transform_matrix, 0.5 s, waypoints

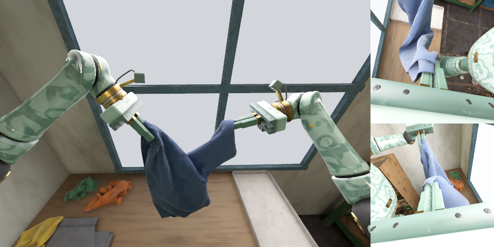R 460 -152 1449, -7 96 -27, 100 7 -1, 3. L 415 101 1441, -7 -58 -81, -100 5 6, 3. Base. Head 0 32. Camera 103 0 1676, 85 0 -53, 0 -100 0
right matrix: -0.012 0.998 -0.068 0.460 0.274 0.068 0.959 -0.152 0.962 -0.007 -0.274 1.449; gripper: 0.003
left matrix: -0.004 -0.997 -0.074 0.415 -0.815 0.046 -0.577 0.101 0.579 0.058 -0.813 1.441; gripper: 0.003
base: 0.000 0.000 0.000
head: 0.000 0.558

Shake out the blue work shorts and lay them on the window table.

right matrix: -0.021 0.999 -0.037 0.459 0.387 0.042 0.921 -0.182 0.922 0.005 -0.387 1.405; gripper: 0.018
left matrix: 0.019 -1.000 -0.008 0.422 -0.961 -0.016 -0.275 0.138 0.275 0.012 -0.961 1.458; gripper: 0.000
